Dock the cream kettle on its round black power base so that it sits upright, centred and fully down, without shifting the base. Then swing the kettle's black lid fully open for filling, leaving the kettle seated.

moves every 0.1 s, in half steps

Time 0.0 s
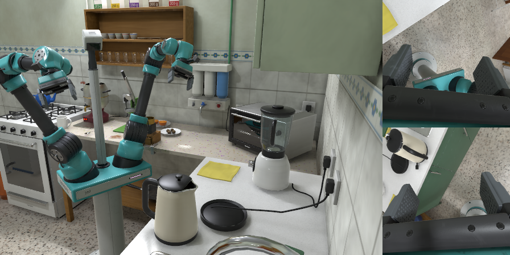C517 R380557505540572444409529472094 L486555588491577437416460463094

hold
R510508501 L511496497496496499500
R525518501498504501500 L527488493489492495500
R546530498495506503500 L545478488482484489500
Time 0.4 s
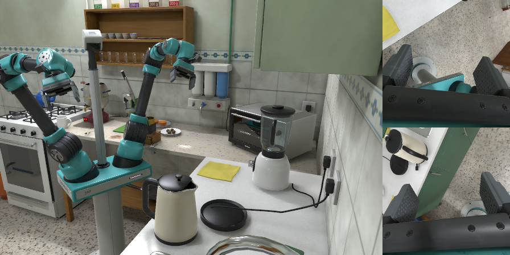C517 R384560505539572442408528473094 L490553587496573432417460462094

R565542499495508505500 L562468486475478485500
R579554499492510506500 L572460487471476484500
R587560500490512506500 L577454492468476481500
R590564498490512506500 L573450498468476481500
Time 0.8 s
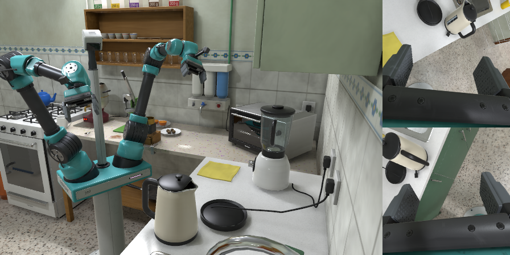C517 R402572505530570435405522480094 L506544584518556419419462456094

R592564499490512506497 L570448503468478481500
R590564496490514506500 L559454504474482482500
R590566496490514506491 L544464506479486486500
R589568494490514507500 L524478503486492492500
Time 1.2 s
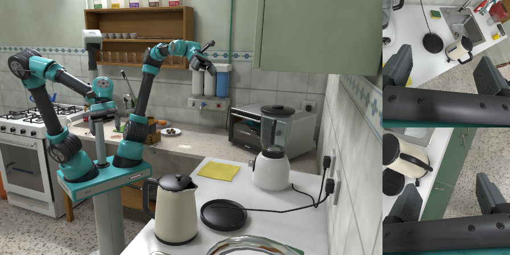C517 R422586504519566428402516489083 L517535585533538414420462453094

R590566492488516507489 L510492501
R588566489488518507500
R588568489487518509485
R587570487485518508500
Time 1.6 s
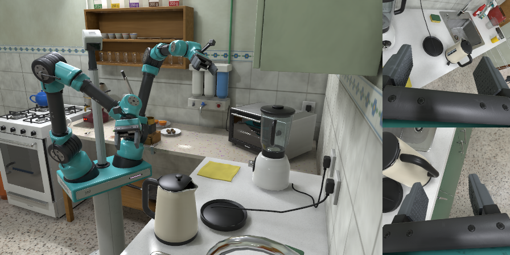C517 R442602502505560420400509501059 L518535585534537414420462453094

R582570483485520510489
R579572478482524512500
R576574474480528513500
R562570465479530515500
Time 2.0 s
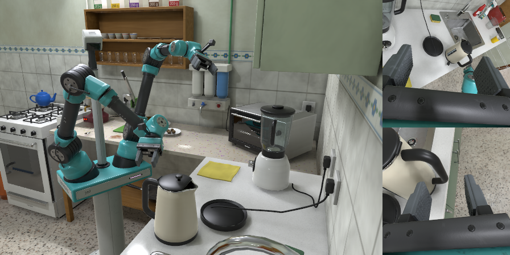C517 R458618497483548414402501520052 L518535585534537414420462453094

R544562461479530515500
R524546465480526511500
R510530472485518508500
R503514482492510506500
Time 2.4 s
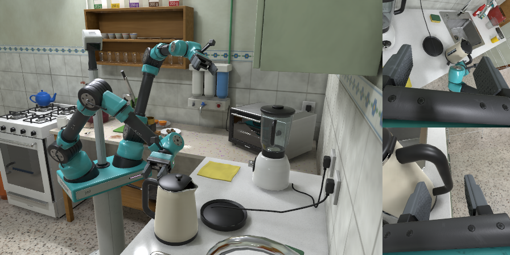C517 R463627489465535413407497537052 L518535585534537413420462453094

hold
L499498502
R498500499
L500500500
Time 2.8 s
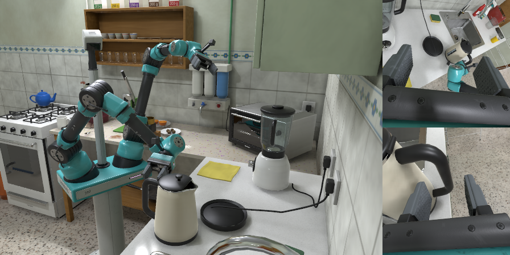C517 R463627489464534413407497537052 L518534585534537413420462453094

hold
R499502496
R493510479
R487518463
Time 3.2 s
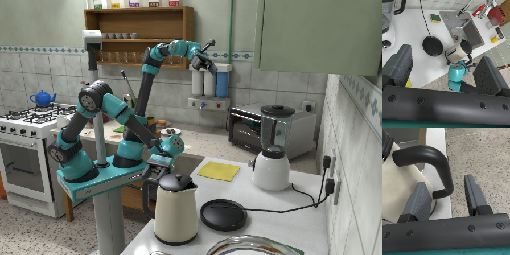C517 R462628486464534413407496537052 L518535585534537413420462453094

R484522452
R481522449
R481520451
R483518458
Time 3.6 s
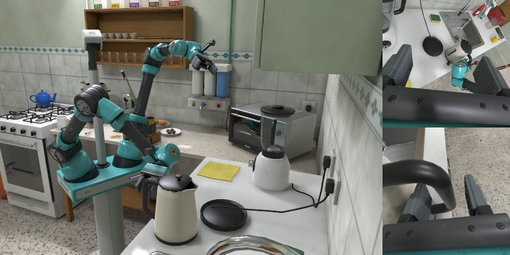C517 R458633475464535413407497537052 L518535585534537413420462453094

R485514465
R487512471
R494506486
hold
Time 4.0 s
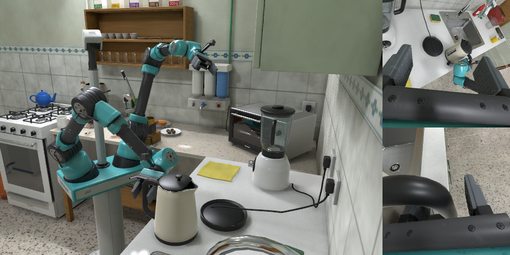C517 R456635470464535413407497537052 L518535585534537413420462453094

hold
R502500501500500500460
R502500501500500500460
R500500500500500500460
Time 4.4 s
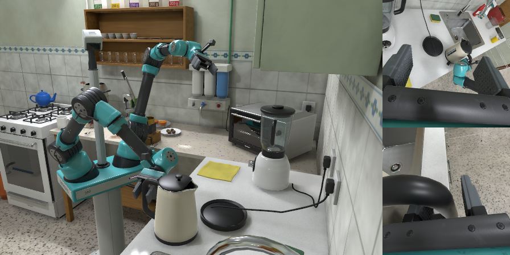C517 R456635470464535413407497537039 L518535585534537413420462453094

R500500500500500500460
R500500500500500500466
hold
hold
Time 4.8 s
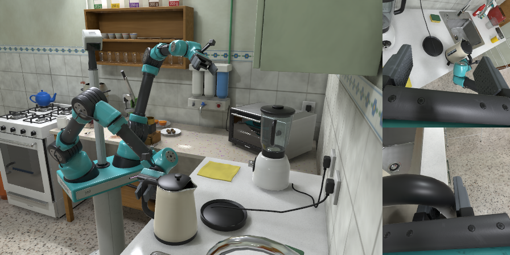C517 R456635470463534414407495537023 L518535585534537413420462453094

hold
R500498500
R500486500
R501470502
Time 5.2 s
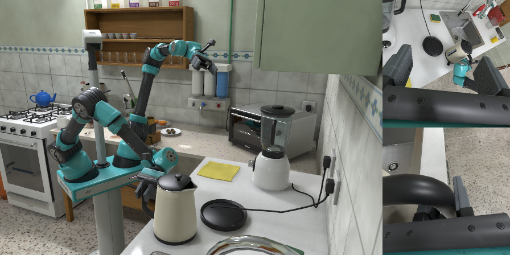C517 R456634470463535414407493537023 L518535585534537413420462453094

R507454504
R511450505
R513454506
R512460508
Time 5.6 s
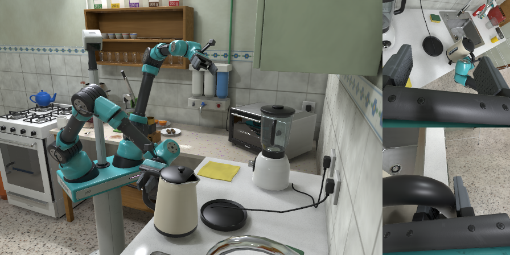C517 R458625471462534414408492537024 L518535585534537413420462453094

R509476505
hold
hold
hold
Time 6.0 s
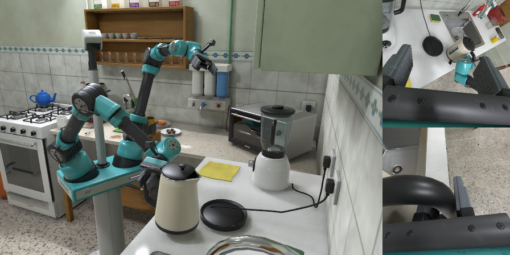C517 R458624472462534414408492537024 L518535585534537413420462453094

R518490503495496488500
R536486506494490486500
R554486509496484486500
R566484508497480489500
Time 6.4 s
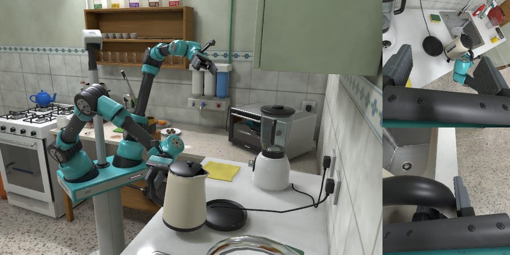C517 R467622473471534411405495529025 L518535585534537413420462453094

R584486513497476489500
R595488516497472489500
R599492517499472489500
R595496516498476491500
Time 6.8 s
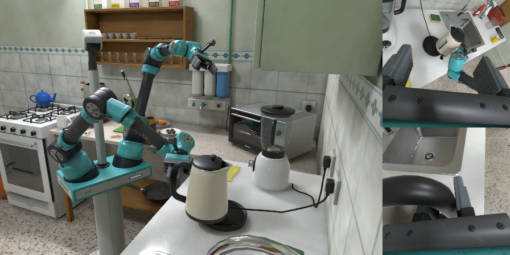C517 R487621476489535407401496510025 L518535585534537413420462453094

R582502517498480491500
R567508515499486489500
R548510514499492489500
R532512511
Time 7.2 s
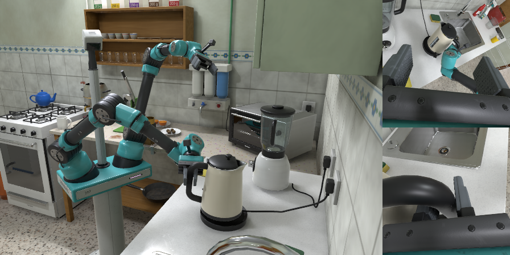C517 R500625479497534406400496502025 L518535585534537413420462453094

R515504506500498492500
hold
R501494502501500488500
hold
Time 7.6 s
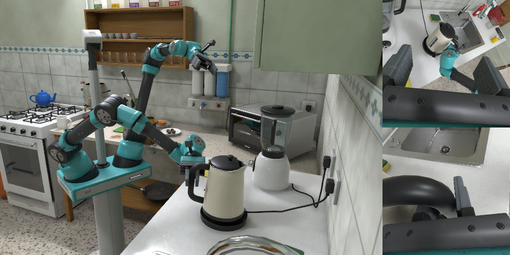C517 R501625479498534406400497501025 L518535585534537413420462453094

hold
R500506500501500490500
R502514501501500488500
R502518501
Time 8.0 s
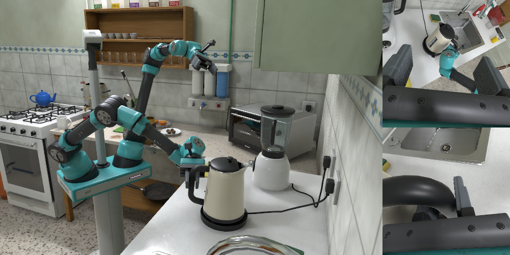C517 R501628479498535406400498502025 L518535585534537413420462453094

R501514502
R501514502
R502518501499498502528
L500500500
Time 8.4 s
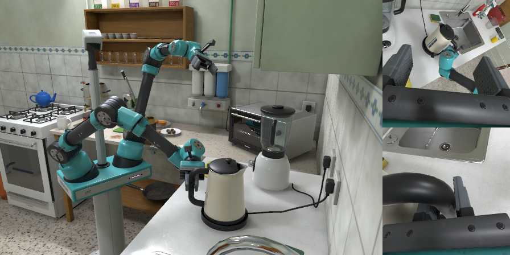C517 R501631479498535406400497501028 L518535585534537413420462453094

R503510503501500498500
hold
L500500500
hold
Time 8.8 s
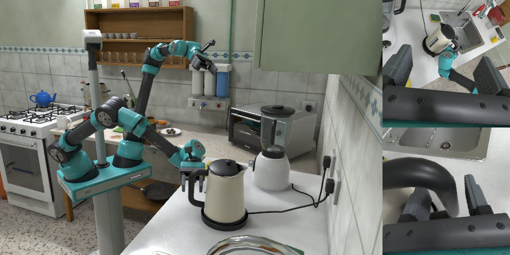C517 R501631479498535406400498501052 L518535585534537413420462453094

hold
hold
L511490505500496494500
L522478510497494487500
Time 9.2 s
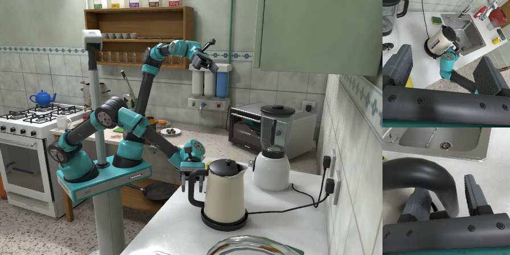C517 R501631479498535406400498501052 L519533586536536414420465452094

L533466515493492481500
L540456520490490476500
L541452524491488473500
L535452524493490473500
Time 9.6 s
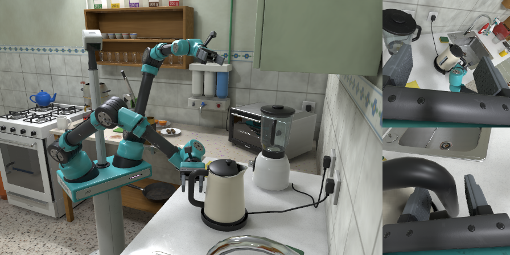C517 R501631479498535406400498501052 L528523590548523415418476447094

L526462520493492479500
L517472513494494486500
L509486507
hold
